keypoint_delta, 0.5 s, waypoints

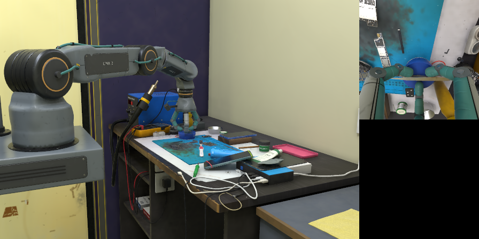R 26 328 1462, 1 100 2, -5 -2 100, 28, tips 0 -22 133, 19 11 133, -19 12 133. Camera 360, 0 19 98, 100 0 0

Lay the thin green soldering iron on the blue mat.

R512475444478503528485488536t500497500i502502500m498501500
